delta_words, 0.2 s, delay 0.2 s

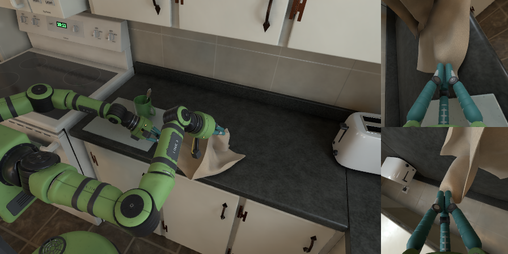R 117 602 662, 65 62 44, -72 68 11, 4. L -89 740 749, 80 60 -4, -33 38 -87, 6. Camera 774, 1 66 75, 100 -2 0

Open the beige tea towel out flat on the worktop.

R right 67 up 33 away 21 tipaway 22 cw 25 tipleft 3 close 4 L left 19 up 77 away 32 tipnear 5 ccw 9 tipleft 4 open 1
